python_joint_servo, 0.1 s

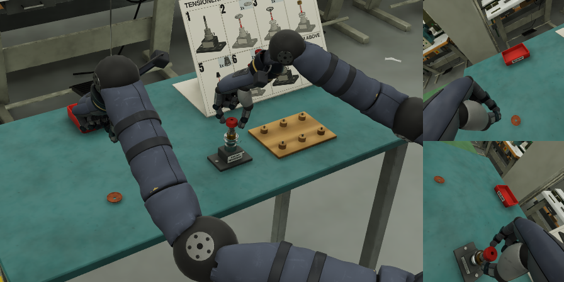R joints 80 4 -47 59 46 -83 16, 700 1 112, 0 0 -100, 91 42 0, 17, tips 16 24 125, 16 68 126, 6 45 70, -10 41 63, -21 41 56. L joints 89 31 -49 52 61 -82 16, 736 291 183, 1 -18 -98, -100 0 -1, 0, tips 14 -42 125, 17 -52 126, 7 -45 65, -10 -43 57, -22 -42 52. Torso joints 551. Base. Camera -95 804 852, 60 -56 -58, -67 -74 3
right.servo_j([1.397, 0.069, -0.824, 1.038, 0.799, -1.453, 0.274])
right.gripper.move(0.017)
right.move_thumb(0.016, 0.024, 0.125)
right.move_index(0.016, 0.068, 0.126)
right.move_middle(0.006, 0.045, 0.070)
right.move_ring(-0.010, 0.041, 0.063)
right.move_little(-0.021, 0.041, 0.056)
left.servo_j([1.561, 0.539, -0.849, 0.906, 1.070, -1.435, 0.285])
left.gripper.move(0.000)
left.move_thumb(0.014, -0.042, 0.125)
left.move_index(0.017, -0.052, 0.126)
left.move_middle(0.007, -0.045, 0.065)
left.move_ring(-0.010, -0.043, 0.057)
left.move_little(-0.022, -0.042, 0.052)
torso.move(0.551)
base.move(0.000, 0.000, 0.000)

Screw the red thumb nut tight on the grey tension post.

right.servo_j([1.397, 0.069, -0.824, 1.037, 0.799, -1.454, 0.274])
right.gripper.move(0.012)
right.move_thumb(0.000, 0.029, 0.125)
right.move_index(0.030, 0.063, 0.126)
right.move_middle(0.006, 0.045, 0.069)
right.move_little(-0.021, 0.041, 0.055)
left.move_thumb(0.015, -0.051, 0.122)
left.move_index(0.018, -0.043, 0.123)
left.move_middle(0.007, -0.045, 0.064)
left.move_ring(-0.011, -0.042, 0.058)
left.move_little(-0.021, -0.042, 0.052)
